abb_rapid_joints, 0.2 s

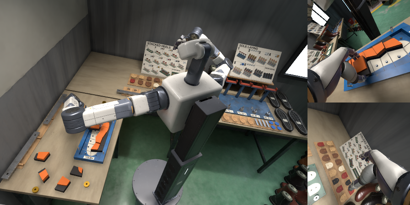R joints 72 62 -43 112 -112 95 -141, 538 -317 377, 0 0 -100, 100 0 0, 96, tips 15 -12 123, 21 106 124, 4 106 125, -13 107 122, -28 104 102. L joints 47 85 -76 94 124 -80 -122, 323 430 72, -2 -8 -100, 48 87 -9, 60, tips 15 -9 124, 23 -85 125, 6 -84 125, -10 -43 56, -22 -41 51. Torso joints 758. Camera -471 631 1066, 57 -46 -68, -50 -85 16
T_ROB_R: MoveAbsJ [72.4,62.1,-42.9,112.1,-112.3,94.7,-141.0], vmax, fine, tool0;
T_ROB_R: g_MoveTo 96.0;
T_ROB_R: Set_thumb [15.0,-12.0,123.1];
T_ROB_R: Set_index [21.1,105.6,124.2];
T_ROB_R: Set_middle [4.0,106.2,125.3];
T_ROB_R: Set_ring [-12.5,106.7,121.6];
T_ROB_R: Set_little [-28.1,104.4,102.2];
T_ROB_L: MoveAbsJ [47.2,84.9,-75.6,94.4,124.2,-79.9,-122.3], vmax, fine, tool0;
T_ROB_L: g_MoveTo 60.2;
T_ROB_L: Set_thumb [14.8,-9.1,124.4];
T_ROB_L: Set_index [23.4,-85.2,125.5];
T_ROB_L: Set_middle [5.7,-83.5,125.2];
T_ROB_L: Set_ring [-10.1,-43.1,55.8];
T_ROB_L: Set_little [-21.7,-41.4,51.0];
Set_torso [758.2];

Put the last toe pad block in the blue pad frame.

T_ROB_L: MoveAbsJ [47.1,84.8,-75.6,94.2,124.2,-79.7,-122.3], vmax, fine, tool0;
T_ROB_L: g_MoveTo 45.4;
T_ROB_L: Set_thumb [15.7,-28.0,122.5];
T_ROB_L: Set_index [22.7,-76.2,125.2];
T_ROB_L: Set_middle [6.3,-74.8,123.4];
T_ROB_L: Set_ring [-10.2,-43.3,55.6];
T_ROB_L: Set_little [-21.1,-40.6,51.7];
